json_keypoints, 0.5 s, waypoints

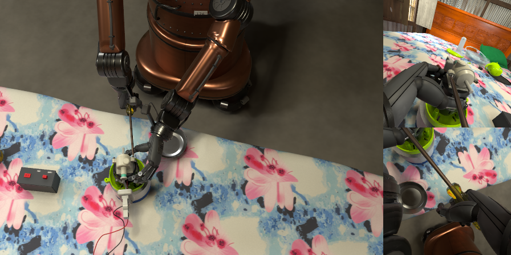R 578 -20 132, -25 67 -70, 26 -65 -71, 0, tips 29 46 96, 17 34 55, 5 33 55, -7 29 51. L 774 -5 138, 55 -76 -34, -81 -59 0, 56, tips 13 -4 105, 18 -72 106, 3 -72 105, -11 -75 102. Camera 1172 264 1273, -44 -11 -89, -25 97 1
{"right": {"points": [608.6, -100.0, 216.3, 575.6, -13.6, 139.3, 580.7, -26.7, 125.0], "thumb": [28.8, 45.9, 96.3], "index": [17.1, 33.6, 55.1], "middle": [5.2, 33.2, 55.1], "ring": [-7.3, 28.9, 50.7]}, "left": {"points": [707.2, 86.5, 179.7, 742.9, -26.8, 138.3, 804.2, 17.8, 138.6], "thumb": [13.1, -3.9, 104.7], "index": [17.7, -72.2, 105.6], "middle": [3.2, -72.5, 105.4], "ring": [-10.8, -75.2, 102.1]}}

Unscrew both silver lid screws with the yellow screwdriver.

{"right": {"points": [609.6, -95.5, 222.7, 577.7, -17.0, 137.2, 583.3, -31.2, 124.4], "thumb": [28.8, 47.9, 96.1], "index": [18.0, 36.2, 50.1], "middle": [5.7, 35.2, 49.5], "ring": [-7.6, 32.6, 48.1]}, "left": {"points": [706.2, 85.2, 179.0, 748.0, -23.7, 137.6, 797.2, 12.1, 137.8], "thumb": [14.8, -36.5, 99.5], "index": [17.1, -51.0, 102.6], "middle": [3.7, -61.4, 103.5], "ring": [-10.6, -70.9, 102.3]}}
